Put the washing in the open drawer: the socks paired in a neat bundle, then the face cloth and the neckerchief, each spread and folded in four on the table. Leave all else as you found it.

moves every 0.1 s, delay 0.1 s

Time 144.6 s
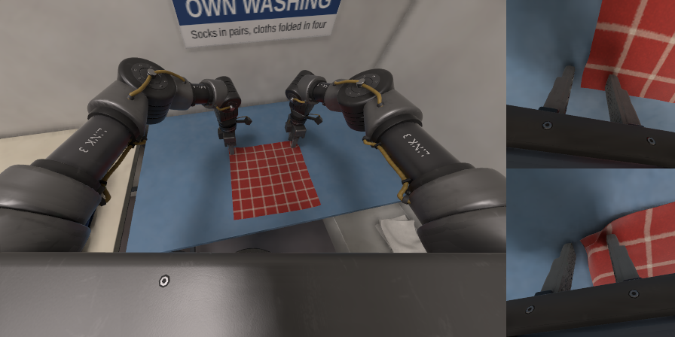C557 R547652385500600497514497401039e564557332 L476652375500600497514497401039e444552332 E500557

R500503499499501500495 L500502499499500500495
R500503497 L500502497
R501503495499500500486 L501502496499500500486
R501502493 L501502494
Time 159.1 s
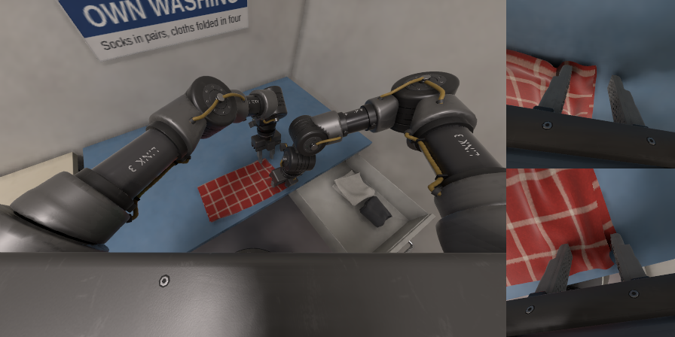C557 R527649331488598516590503543048e589556329 L515649359505598481590504543048e476556323 E500557

R502471500 L500471500
R501477500 L500476499
R500487500 L500486500
hold
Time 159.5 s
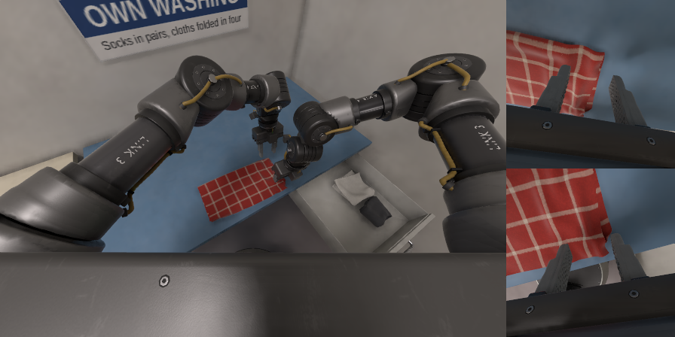C557 R528639331488598517590503543048e591548329 L516639359505598481590503543048e475548324 E500557

R500500500
hold
hold
R500502501498499499505 L497500503
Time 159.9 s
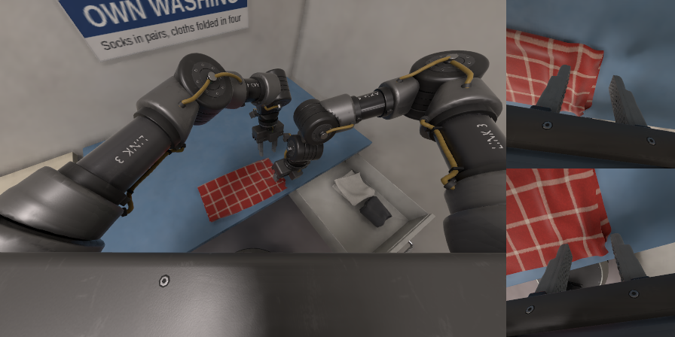C557 R528638331488598516590503543048e591547329 L516638359505598481590504543048e475547324 E500557

R501503504495499498500 L493500507500500500504
R501505507493498497500 L488500513
R502507508492497496500 L484501516
R502509508491497495500 L483500518501500500497
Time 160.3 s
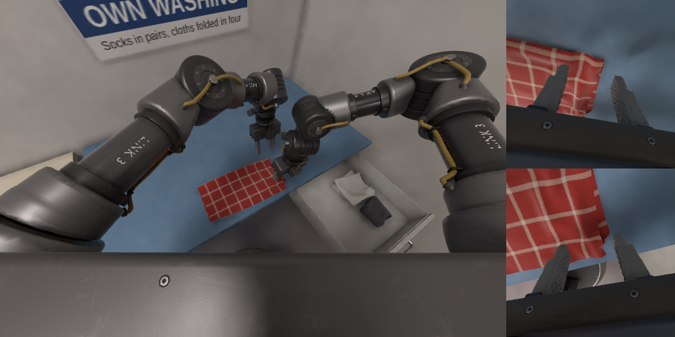C557 R528640333491599509589504545053e590547330 L512638363505598481590504543052e475548324 E500557

R502512508491497495500 L485500516
R501518505494498497500 L490499511
R501524502 L495500505
R501522501500500499500 L499500502500500500500
